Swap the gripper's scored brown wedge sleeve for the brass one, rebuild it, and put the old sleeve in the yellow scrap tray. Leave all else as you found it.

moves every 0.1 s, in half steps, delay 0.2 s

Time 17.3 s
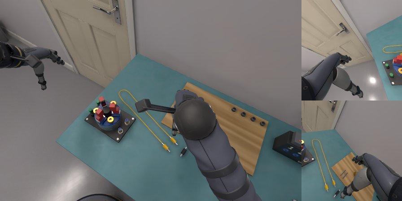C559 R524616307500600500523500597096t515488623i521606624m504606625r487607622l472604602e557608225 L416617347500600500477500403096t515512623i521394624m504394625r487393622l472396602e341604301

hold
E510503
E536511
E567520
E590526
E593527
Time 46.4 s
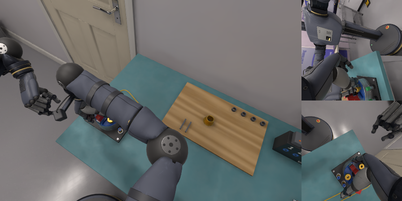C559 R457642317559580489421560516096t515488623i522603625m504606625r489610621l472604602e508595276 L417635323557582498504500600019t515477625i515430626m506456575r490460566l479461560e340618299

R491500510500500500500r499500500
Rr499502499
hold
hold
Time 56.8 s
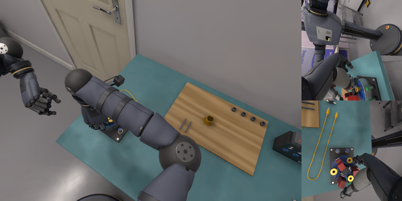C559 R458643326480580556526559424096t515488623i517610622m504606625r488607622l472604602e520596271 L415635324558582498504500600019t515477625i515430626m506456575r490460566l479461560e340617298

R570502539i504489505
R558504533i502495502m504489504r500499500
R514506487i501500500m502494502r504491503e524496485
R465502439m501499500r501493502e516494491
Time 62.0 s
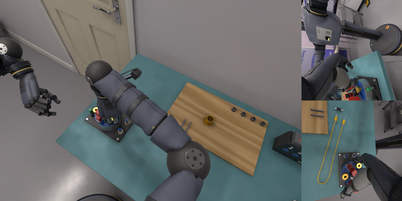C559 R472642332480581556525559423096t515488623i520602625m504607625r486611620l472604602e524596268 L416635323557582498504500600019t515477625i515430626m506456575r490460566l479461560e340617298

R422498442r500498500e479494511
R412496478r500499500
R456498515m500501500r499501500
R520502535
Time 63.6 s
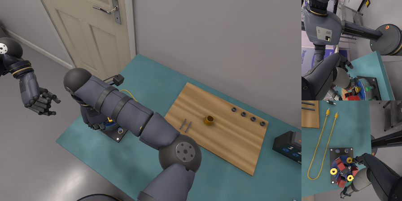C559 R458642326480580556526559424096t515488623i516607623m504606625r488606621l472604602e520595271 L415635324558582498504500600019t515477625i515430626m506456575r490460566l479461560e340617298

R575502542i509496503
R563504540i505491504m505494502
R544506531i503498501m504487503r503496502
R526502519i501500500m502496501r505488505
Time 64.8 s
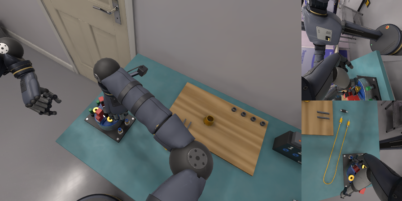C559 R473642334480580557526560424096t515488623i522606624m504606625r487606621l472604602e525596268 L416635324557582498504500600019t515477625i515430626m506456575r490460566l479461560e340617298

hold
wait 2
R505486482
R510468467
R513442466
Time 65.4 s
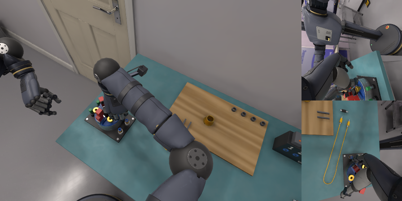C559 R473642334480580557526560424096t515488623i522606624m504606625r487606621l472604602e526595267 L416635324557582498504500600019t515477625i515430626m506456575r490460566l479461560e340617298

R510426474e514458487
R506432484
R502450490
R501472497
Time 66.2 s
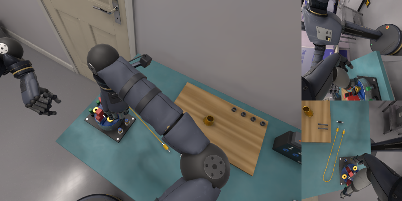C559 R476624327480580557526560424096t515488623i522606624m504606625r487606621l472604602e529587264 L416635324557582498504500600019t515477625i515430626m506456575r490460566l479461560e340617298

Ri499500500m500494500r500499501
Ri497500500m500467494r500478501l501492504
Ri495500500m501445473r501447486l503463506
Ri495500500m502451457r502441460l507439486
Rm503475462r503462447l506449460
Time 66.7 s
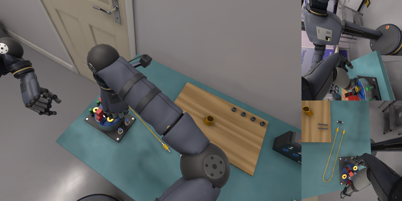C559 R476624327480580557526560424085t515488623i518606624m503569616r487577621l473589608e529587264 L416635324557582498504500600019t515477625i515430626m506456575r490460566l479461560e340617298

Rr501488462l503477455
Rm500498493r501499484l501496475
Rm500499495r500501496
Rm500500496r500500499l501500498
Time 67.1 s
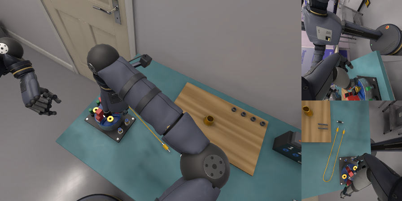C559 R476624327480580557526560424072t515488623i515606624m506544578r490540567l478539564e529587264 L416635324557582498504500600019t515477625i515430626m506456575r490460566l479461560e340617298

R498502496499506503500t500506502i500487502l500501497
R496506491495518513500t500512502i500482502
R494512481487534525500t500511501i500485501
R492518473481550537500t500511500i500489500
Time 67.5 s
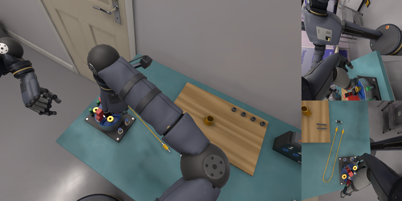C559 R475625326480580557519560422060t515494625i515593626m506544574r490540566l479539560e530588264 L416635324557582498504500600019t515477625i515430626m506456575r490460566l479461560e340617298

R491520469480560544500t500509499i500489500
R489522465477564547500t500510500i500489500e546542460
R488522464478566549500t500511500i500489500
R488522464478566549500t500511500i500495500
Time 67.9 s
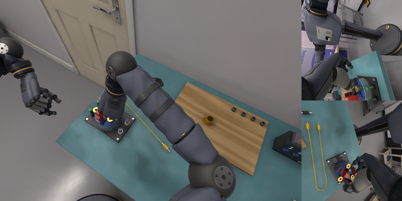C559 R473629319479582553467545417039t515507624i515578626m506544574r490540566l479539560e537596258 L416635324557582498504500600019t515477625i515430626m506456575r490460566l479461560e340618298

R486526467476566550500t500510500i500496500
R484534474478566549500t500502500i500497500
R481544486481558541500t501515497i502480495m500500498r500500498l500500498e533546442
R479552507489538525500t500504500i500499500m500500501r500500499l500500499e512532473
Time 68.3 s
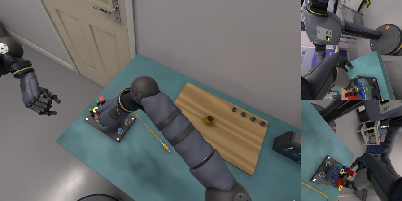C559 R470635313475582551420512442024t515519625i515572626m506544574r490540566l479539560e547607245 L416635324557582498504500600019t515477625i515430626m506456575r490460566l479461560e340618298

R479552522498520510500i499505501m500500501
R483546525501510502500r500500501
R487538521500508500500l501500501
R491532515501508502500
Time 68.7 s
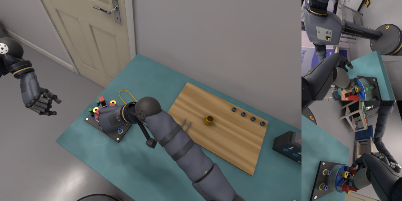C559 R466645316476582552409500459019t515523625i515570626m506544575r490540565l478539559e547613243 L416635324557582498504500600019t515477625i515430626m506456575r490460566l479461560e340618298

R495522509
R497512503502502499500
hold
hold
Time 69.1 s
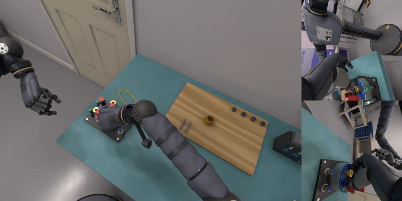C559 R465651318478582553407500462019t515523625i515571626m506544575r490540566l479539560e546616244 L416635324557582498504500600019t515477625i515430626m506456575r490460566l479461560e340617298

hold
R501498497500502500500t500507500i500492500
R501498497500504500500i501489500
Rt500506500i500493500
Rt500505499i500498499
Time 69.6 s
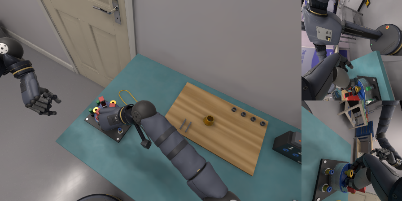C559 R465650318479582554407500463014t515526625i515567626m506544575r490540566l479539560e546615244 L416635324557582498504500600019t515477625i515430626m506456575r490460566l479461560e340617298

Rt500508498i501489497m500500499r500500499l500500499
R500498500500498500500t501516495i503481494m500500497r500500497l500500497
R500496500500488500500t502522492i504474490
R503494501500478500500m500500497r500500497l501500497
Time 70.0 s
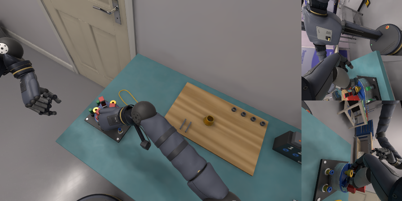C559 R464650318479582554407500464009t515529624i515564626m506544573r490540565l479539558e546615244 L416635324557582498504500600019t515477625i515430626m506456575r490460566l479461560e340617298

R503494503500470500500t502523492m500500497r500500497
R503494501500468500500m500500497r500500497l501501498
R502494499500478500500t500522492m500500497r500500497l500500498
hold
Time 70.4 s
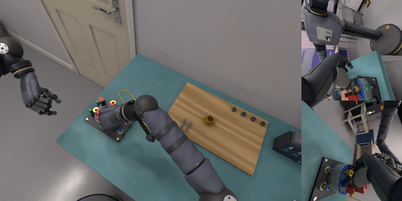C559 R465650318469582548416500446008t517530624i515563626m506544569r490540561l479540555e543617247 L416635324557582498504500600019t515477625i515430626m506456575r490460566l479461560e340617298

Rt500522492m500500497r500501497l500500498
hold
R500498500t500521493i504476491m500500497l500501498 L503500501
R500488500500504500500t500520494i504478492m500500497r500501499e505488498 L522500506e512488508
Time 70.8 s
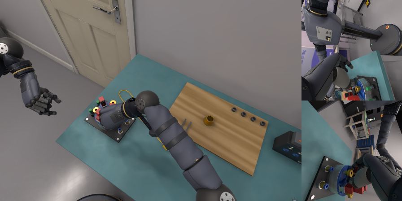C559 R465649318467582547418500443009t516530624i515563626m506544566r490540558l479540553e543617248 L416635324557582498504500600019t515477625i515430626m506456575r490460566l479461560e340617298

R503476497500508500500t501518494i504479492l500501499 L546500510e530478518
R511466480500512500500i504480493m500501498r499501499l500501499 L573500516e557480525
R516462462500516500500t501517494r499501499l500501499 L590502522e579488526
R509480446500522500500t501517495i502481494r500501499 L590514517500502500500e584494522
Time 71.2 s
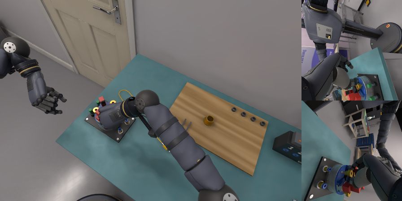C559 R465645317470582549415500447009t515529624i516563626m506544563r490541557l478541551e545614246 L425635326557582498504500600019t515477625i515430626m506456575r490460566l479461560e347614302

R494508435500528500500t502517495r500502499 L579528511500504500500
R469544435500536500500 L557540506502506499500
R452570440500538500500t503516495i502482493 L538544501502506499500
R452580449498534501500i502482494 L524540500500506500500
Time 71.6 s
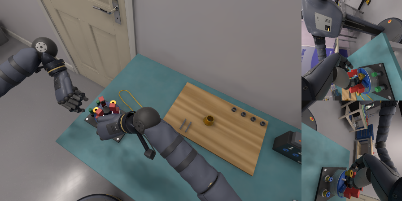C559 R465647304481582554406501466010t514529624i516563626m507545562r490543556l478542551e552612235 L442641328557582496507500600019t515477625i515430626m506456575r490460566l479461560e363614305

R461576460499528503500 L518534501500508500500
R477564477501516502500i503483494 L516530502502508499500
R492552491 L513524501502506499500
R499536498 L508514499
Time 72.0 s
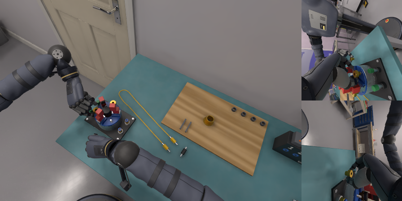C559 R456663296492582557401500486010t515529624i515562626m507545562r490543555l478542551e551619233 L447649329557582493513500599019t515477625i515430626m506456575r490460566l479461560e370617304

R500524500
R500510500
hold
hold
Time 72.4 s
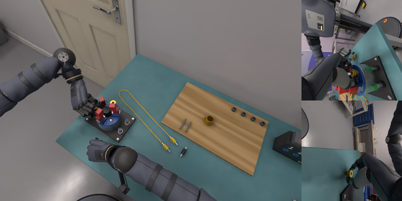C559 R456668296492582557401500486010t515529624i515562626m507545562r490543555l478542551e551622232 L448651328557582492514500599019t515477625i515430626m506456575r490460566l479461560e371618304

hold
hold
L499500503498502501500t500495500i500505500
L499500503498504501500t500491500i500509500
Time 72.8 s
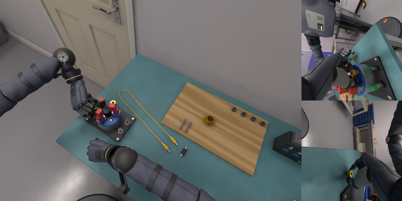C559 R456668296492582557401500486010t515529624i515562626m507545562r490543555l478542551e551622232 L448650328557582492514500599019t515477625i515430626m506456575r490460566l479461560e371618304

Lt500492498i500507498m500500499r500500499l500500499
Lt500497500i500504500
Lt500493498i501508498
L500498500500498500500t501485496i503516496m500500497r500500497l500499498
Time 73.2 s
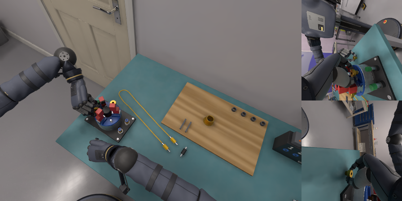C559 R456668296492582557401500486010t515529624i515562626m507545562r490543555l478542551e551622232 L448651329557582491516501599011t515472624i515435625m506456574r490460566l479461559e372617304

L499496498500488500500t502477492i504524491m500500497l501500497
L499496498500478500500m500500497r500500497l501499497
L498496496502470499500t502478492m500500497r500500497l501499498
L500496496500468500500m500500497r500500497l500500498e451510493
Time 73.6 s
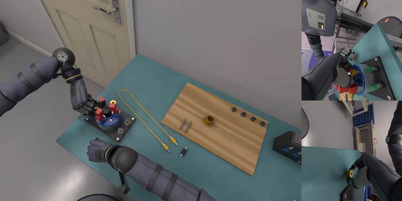C559 R457668296492582557401500486010t515529624i515562626m507545562r490543555l478542551e551622232 L448650329557582495507501600008t516470624i515437625m506456571r490460563l479461556e369618304

L499496498500478500500m500500497r500500497l500500498
hold
Lm500500497r500499497l500499498
hold
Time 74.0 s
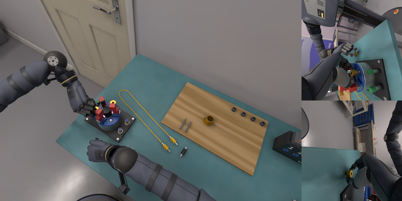C559 R456668296492582557401500486010t515529624i515562626m507545562r490543555l478542551e551622232 L448649329557582505491500600008t516470624i515437626m506456567r490460559l479460554e362620303

Rt501513497i502487496 L500498500t501479493i504522492m500500497l500499498
Rt500504499i500496499 L500486500500506500500t501481494i504521493r499499499
Rt500499500i500501500 L494472501500512500500t501482494i504520493m500499498
Rt500498500i500502500 L472458501500512500500t501483495i503519493r499499499
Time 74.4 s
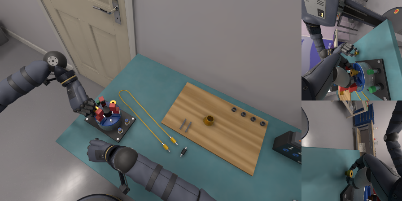C559 R456668296492582557401500486011t515528624i515562626m507545562r490543555l478542551e551622232 L448648328557582504493500600008t516470624i516436626m507456564r490459557l478459552e363619304

Rt500497500i500503500 L449456498t501484495i501519493r500499499
R498494501t500496500i500503500 L445484480500476500500i501518494
R498488501t500496500i500507500m500499505r500498504l500499504 L456520458500444500500i502517494r500499499e378534460
R497472499t500498500i500505499m500499506l500499503 L467544445500422500500e365538441
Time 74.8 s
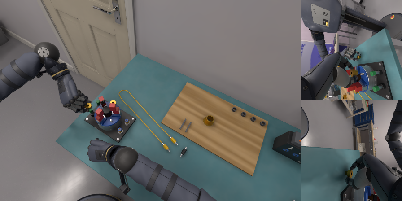C559 R457668296492582557401500486016t515525624i515566626m507545562r490543555l478542551e551622232 L440642327557582505491500600009t515470624i515437625m507455563r490458556l478459551e354618303

R499454498m500500506r500498507l501498506 L477554438500412500500t502484495e375530433
R503432507496504500500m500500506r500499504l501500503 L487558440500414500500
R506416519489508500500m500500505r500500504l500500503 L491558445499422498500
R506404528484510498500m500500502r500500502l500500502e494448537 L494558457500438496500i502516495
